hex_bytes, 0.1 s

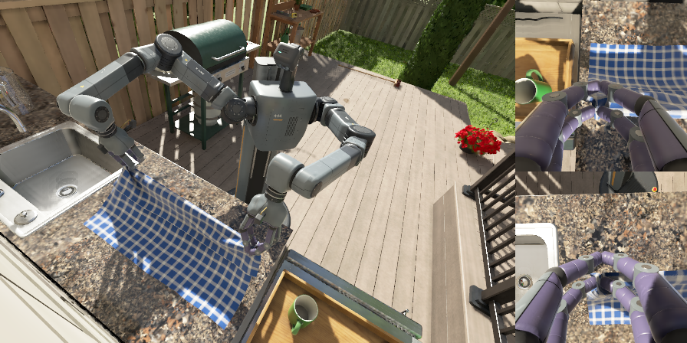R -384 684 685, 14 96 24, 87 0 -50, 0, tips 22 -5 177, 22 8 178, -22 6 177, -22 -14 177. L 83 682 374, -21 91 -37, -87 0 50, 0, tips 22 4 177, 22 -8 177, -22 -17 175, -22 3 174. Camera 864, 10 69 71, 99 -14 0

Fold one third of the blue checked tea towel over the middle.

7B08017587FD7E77FCFFF8008008008008008008008008008008008008B57FA7B6800800800FFE800800800800800800800800800800800800
